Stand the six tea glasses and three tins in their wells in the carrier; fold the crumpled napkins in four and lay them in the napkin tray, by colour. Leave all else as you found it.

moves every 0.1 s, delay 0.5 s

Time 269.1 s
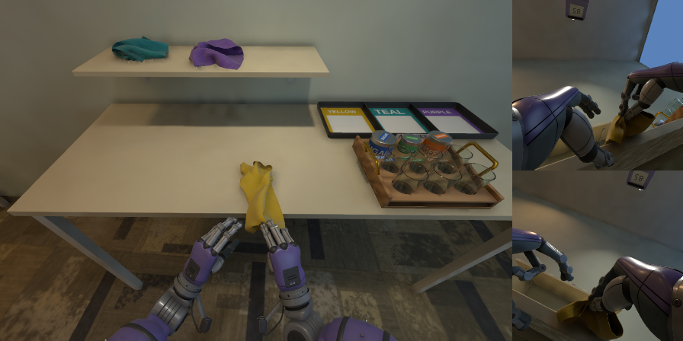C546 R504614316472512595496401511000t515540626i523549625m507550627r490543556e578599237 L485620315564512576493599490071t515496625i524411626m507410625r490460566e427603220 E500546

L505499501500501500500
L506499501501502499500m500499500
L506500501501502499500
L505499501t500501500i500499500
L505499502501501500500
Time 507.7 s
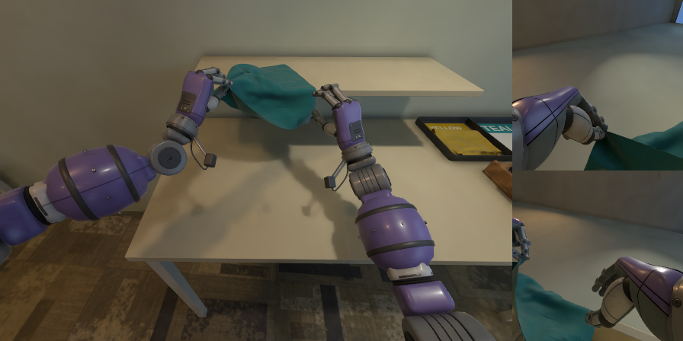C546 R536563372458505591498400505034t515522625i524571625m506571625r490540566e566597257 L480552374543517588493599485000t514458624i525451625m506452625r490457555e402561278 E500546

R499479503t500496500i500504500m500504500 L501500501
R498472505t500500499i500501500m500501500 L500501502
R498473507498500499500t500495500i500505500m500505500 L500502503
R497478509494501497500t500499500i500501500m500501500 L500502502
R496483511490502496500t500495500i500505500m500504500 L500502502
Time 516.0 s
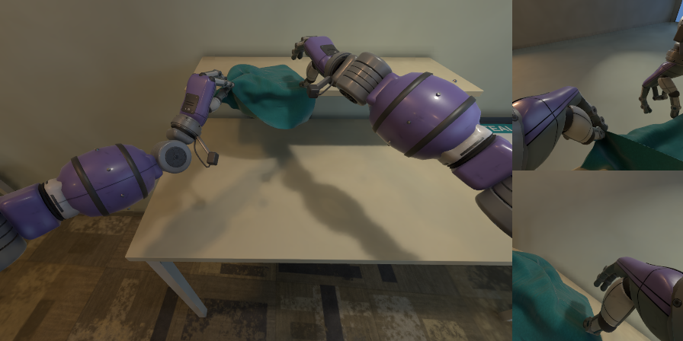C546 R527552397480568570481427565058t515511624i524584625m507584625r490540566e586552288 L480555379543517588493599485000t514458624i525451625m506452625r490457555e405561281 E500546

R506503510t499494500
R507502511
R507502511
R507503511
R506503511t498494499
R507503511
R507502511500500500500
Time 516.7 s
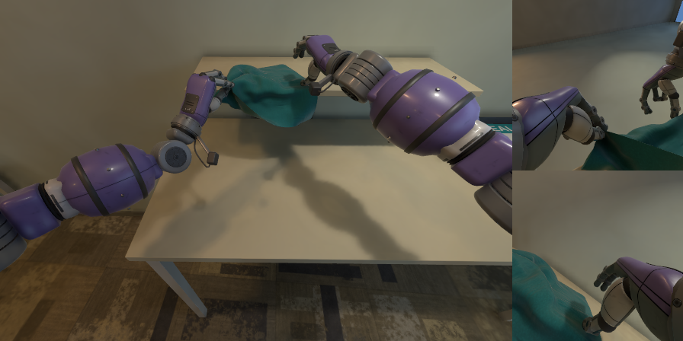C546 R529552400480568570481427565058t516511624i524584625m507584625r490540566e585550289 L480555379543517588493599485000t514458624i525451625m506452625r490457555e405561281 E500546

R507502511t498494500
R507502511
R507503511t498495500
R507503511
R507503511
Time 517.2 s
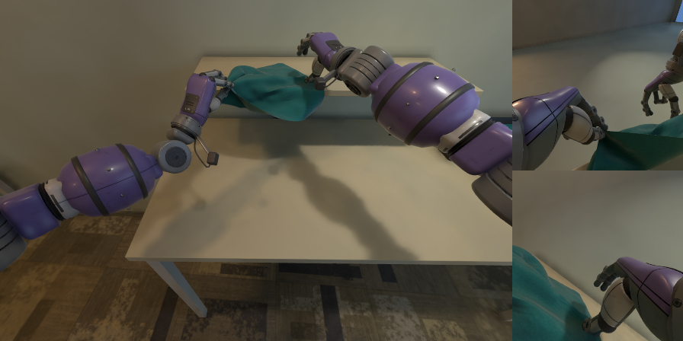C546 R533552406479568570481427565060t516509624i524584625m507584625r490540566e583546292 L480555379543517588493599485000t514458624i525451625m506452625r490457555e405561281 E500546

R507503510t498496500
R506502509
R506502509
R504502507
R503502505
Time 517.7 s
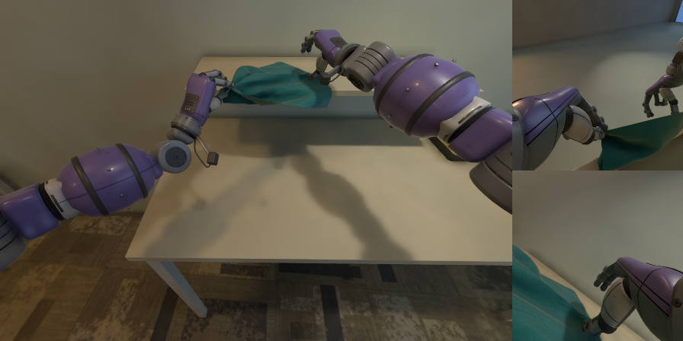C546 R536552411479568570481427565060t515509624i524584625m507584625r490540566e581543294 L480555379543517588493599485000t514458624i525451625m506452625r490457555e405561281 E500546

hold
R502502502t499496501
hold
hold
R500503501t499496500
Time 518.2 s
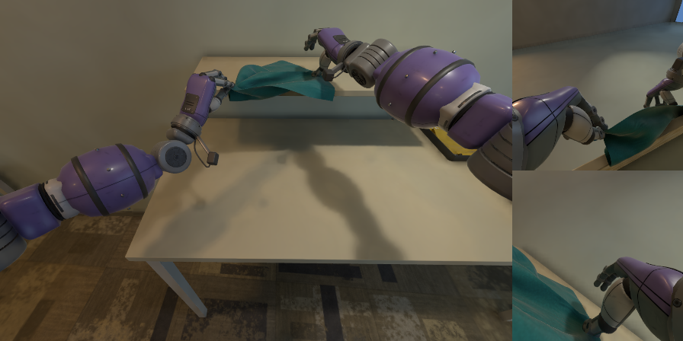C546 R538552415479568570481427565060t515509624i524584625m507584625r490540566e578538296 L480555379543517588493599485000t514458624i525451625m506452625r490457555e405561281 E500546

hold
R500500500t499496499
R501492498
R502485492
R504482481503499501500t500501500
R506485471505498502500t501503500
R509489466506499502500t501504500
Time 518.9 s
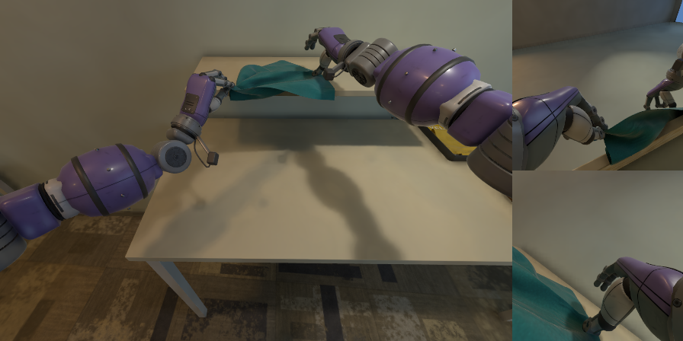C546 R539552416479568570481427566060t514509625i524584625m507584625r490540566e578537296 L480555379543517588493599485000t514458624i525451625m506452625r490457555e405561281 E500546

R509493464506499502500
R510495463506498502500
R510496463506498502500
R509499463507498502500
R507503464509498503500
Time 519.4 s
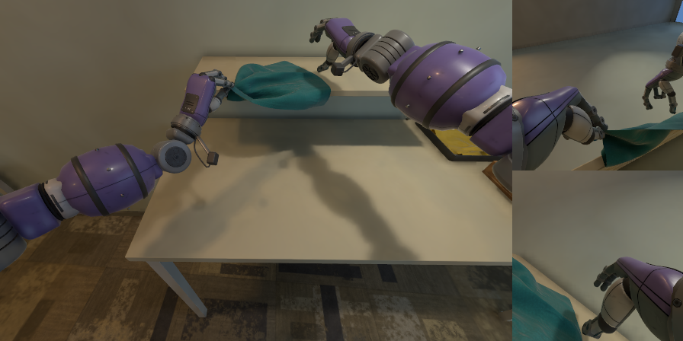C546 R541544406478565573481424562062t514507624i524584625m507584625r490540566e590544288 L480555379544517588493599485000t514458624i525451625m506452625r490457555e405561281 E500546

R505509467511497505500
R504515470514497505500
R504519471515497505500
R504522474515498506500
R504525482515498506500
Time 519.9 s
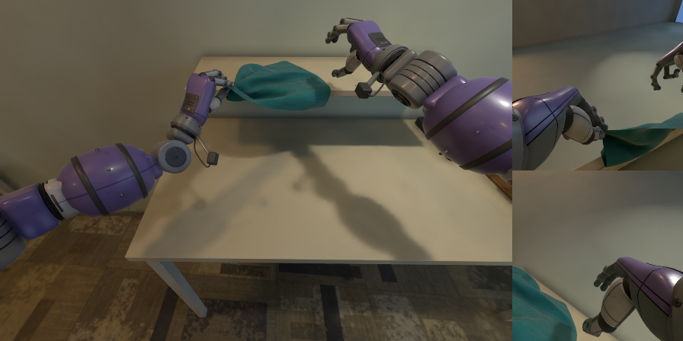C546 R546542386474554580483416551060t515509624i524584625m507584625r490540566e601557272 L480555379544517588493599485000t514458624i525451625m506452625r490457555e405561281 E500546

R503529489514498506500
R502529496512498505500
R500527501510498504500
R500520502508498504500e473514502
R500515501505499503500e480510502
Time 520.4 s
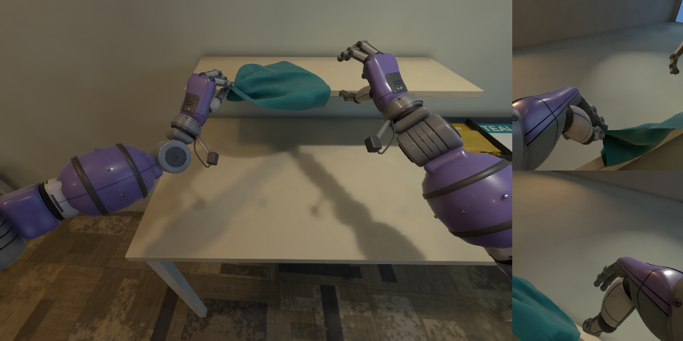C546 R548549371466529589490404527060t515509624i524584625m507584625r490540566e592584255 L480555379544517588493599485000t514458624i525451625m506452625r490457555e405561281 E500546

R499507500502499501500
hold
hold
hold
R498502503500503500500
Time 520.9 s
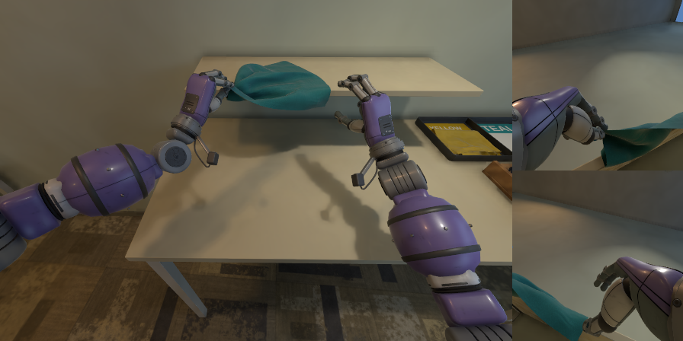C546 R549560370461509592496400509060t515509624i524584625m507584625r490540566e578594253 L480555379543517588493599485000t514458624i525451625m506452625r490457555e405561281 E500546

R495504506500506500500t500499500i500501500m500501500
R493506509500509500500
R491508512500511500500t500498500i500502500m500502500
R490508514500512500500
R491507515500512500500
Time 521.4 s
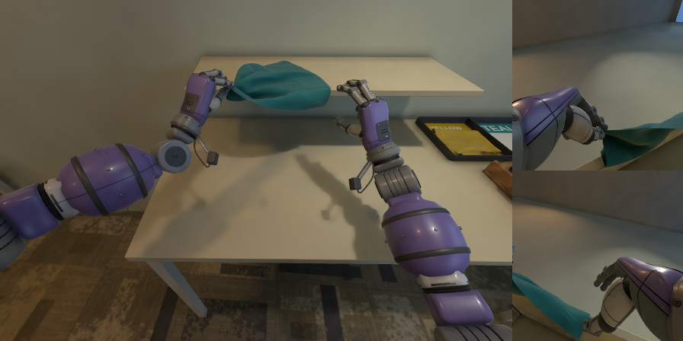C546 R549562370461507592497400507060t515509624i524584625m507584625r490540566e576595253 L480554379543517588493599485000t514458624i525451625m506452625r490457555e405561281 E500546

R492506516500508500500
R493503517
R495501518
R496500518
R496500517
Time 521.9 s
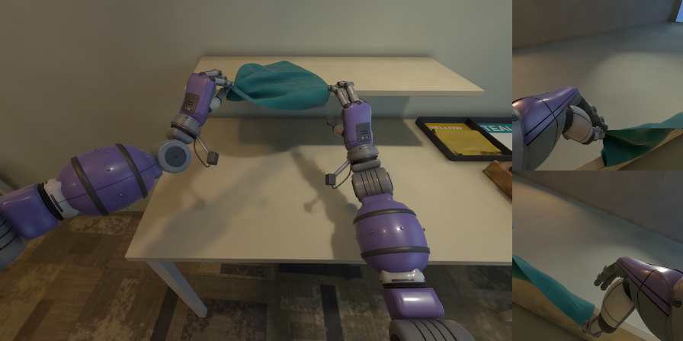C546 R545566376478507597498400507063t515508624i524586625m507586625r490540566e561599255 L480555379543517588493599485000t514458624i525451625m506452625r490457555e405561281 E500546

R497501515
R498501513
R498500510t500502500i500498500m500498500
R499498506t501505500r500500499
R500496501t500502500i500498500r500500499
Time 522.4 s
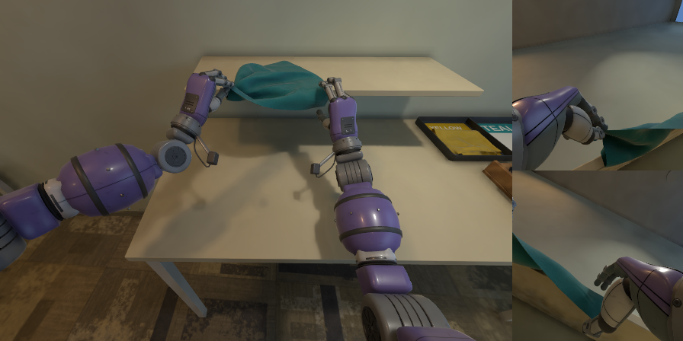C546 R542567386483507598499400507064t515508624i524586625m507586625r490540566e552596264 L480555379543517588493599485000t514458624i525451625m506452625r490457555e405561281 E500546

R500494499
R500494498t500505500i500497500m500497500
R500495496t500502500m500498500r500500501
R501495493t500504500i500495500m500495500
R501497492t500504500i500495500m500495500
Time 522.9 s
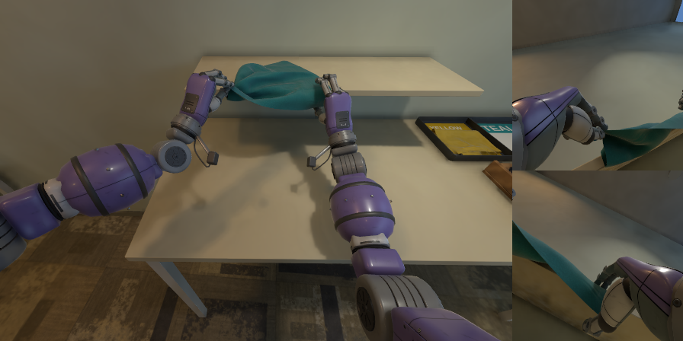C546 R541567391483507598499400507059t515510624i524584625m507585625r490540566e551592270 L480555379543517588493599485000t514458624i525451625m506452625r490457555e405561281 E500546

R501498492i500495500m500495500
R501498492t500499500i500499500m500499500
R502499492t500504500i500498500m500498500r500500499
R502499492t500501500i500498500
R501498492t500502500m500499500
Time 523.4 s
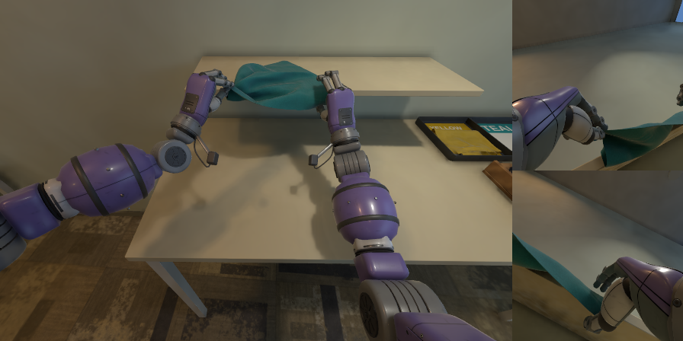C546 R541564388483507598499400507049t515515624i524579625m507579625r490540566e552594267 L480555379543517588493599485000t514458624i525451625m506452625r490457555e405561281 E500546

R501498492t500506499i500496499m500497499r500500499
R501497493t500504500i500496500m500496500r500500501
R501496494i500499500m500499500r500500501
R501495494t500506499i500497500m500497500r500500498
R501495495t500502500i500498500m500497500r499500500
